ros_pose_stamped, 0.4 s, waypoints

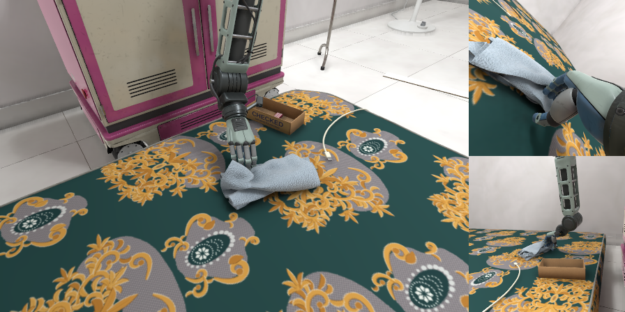R -119 -644 33, -10 -24 -97, -38 -89 26, 40, tips 13 13 105, 18 65 105, 3 66 105, -11 66 103, -23 68 92. Camera -454 -1074 507, 44 64 -64, 81 -59 -3
pose: {position: {x: -0.1195, y: -0.6438, z: 0.0332}, orientation: {x: 0.971, y: -0.200, z: -0.025, w: 0.128}}
gripper: {position: 0.0397}
thumb: {thumb_x: 0.0127, thumb_y: 0.0132, thumb_z: 0.1045}
index: {index_x: 0.0177, index_y: 0.0654, index_z: 0.1052}
middle: {middle_x: 0.0032, middle_y: 0.0657, middle_z: 0.1051}
ring: {ring_x: -0.0106, ring_y: 0.0656, ring_z: 0.1026}
little: {little_x: -0.0233, little_y: 0.0680, little_z: 0.0917}

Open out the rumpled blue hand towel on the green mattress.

pose: {position: {x: -0.1230, y: -0.6538, z: 0.0205}, orientation: {x: 0.971, y: -0.200, z: -0.025, w: 0.129}}
gripper: {position: 0.0399}
thumb: {thumb_x: 0.0128, thumb_y: 0.0130, thumb_z: 0.1045}
index: {index_x: 0.0177, index_y: 0.0663, index_z: 0.1052}
middle: {middle_x: 0.0033, middle_y: 0.0654, middle_z: 0.1050}
ring: {ring_x: -0.0106, ring_y: 0.0658, ring_z: 0.1026}
little: {little_x: -0.0232, little_y: 0.0681, little_z: 0.0917}
